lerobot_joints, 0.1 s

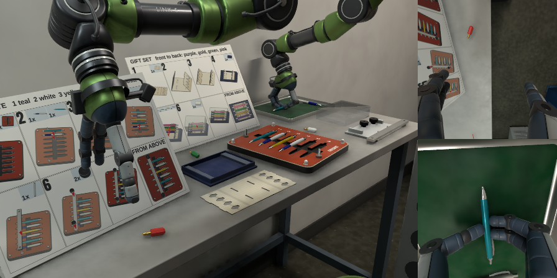R joints -7 29 40 4 -105 6, 545 -158 3, 7 0 -100, 100 1 7, 7, tips 0 -13 127, 12 11 130, -12 11 130. L joints 80 38 56 -40 -95 -90, 120 828 187, 0 0 -100, -99 13 0, 126, tips 0 75 145, 12 -74 147, -12 -74 147. Torso joints 816. Base. Camera -395 1100 449, 69 -64 -34, -68 -73 -1
{"right_j1.pos": -6.7, "right_j2.pos": 29.2, "right_j3.pos": 39.8, "right_j4.pos": 3.9, "right_j5.pos": -104.8, "right_j6.pos": 5.9, "right_grip.pos": 5, "right_thumb_x.pos": 0.0, "right_thumb_y.pos": -12.5, "right_thumb_z.pos": 127.4, "right_index_x.pos": 11.5, "right_index_y.pos": 11.1, "right_index_z.pos": 130.3, "right_middle_x.pos": -11.5, "right_middle_y.pos": 11.3, "right_middle_z.pos": 129.8, "left_j1.pos": 79.7, "left_j2.pos": 38.1, "left_j3.pos": 55.8, "left_j4.pos": -40.1, "left_j5.pos": -94.8, "left_j6.pos": -90.4, "left_grip.pos": 100, "left_thumb_x.pos": 0.0, "left_thumb_y.pos": 75.2, "left_thumb_z.pos": 145.4, "left_index_x.pos": 11.5, "left_index_y.pos": -74.1, "left_index_z.pos": 146.5, "left_middle_x.pos": -11.5, "left_middle_y.pos": -74.1, "left_middle_z.pos": 146.5, "t1.pos": 815.9, "forward.pos": 0.0, "left.pos": 0.0, "turn_left.pos": 0.0}

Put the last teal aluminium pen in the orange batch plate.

{"right_j1.pos": -6.4, "right_j2.pos": 28.8, "right_j3.pos": 40.4, "right_j4.pos": 4.4, "right_j5.pos": -104.8, "right_j6.pos": 5.4, "right_grip.pos": 2, "right_thumb_x.pos": 0.0, "right_thumb_y.pos": -11.5, "right_thumb_z.pos": 127.4, "right_index_x.pos": 11.5, "right_index_y.pos": 9.2, "right_index_z.pos": 129.3, "right_middle_x.pos": -11.5, "right_middle_y.pos": 9.7, "right_middle_z.pos": 129.1, "left_j1.pos": 79.6, "left_j2.pos": 38.1, "left_j3.pos": 55.8, "left_j4.pos": -40.1, "left_j5.pos": -94.8, "left_j6.pos": -90.3, "left_grip.pos": 100, "left_thumb_x.pos": 0.0, "left_thumb_y.pos": 75.2, "left_thumb_z.pos": 145.4, "left_index_x.pos": 11.5, "left_index_y.pos": -74.1, "left_index_z.pos": 146.5, "left_middle_x.pos": -11.5, "left_middle_y.pos": -74.1, "left_middle_z.pos": 146.5, "t1.pos": 815.8, "forward.pos": -0.1, "left.pos": 0.0, "turn_left.pos": 0.0}
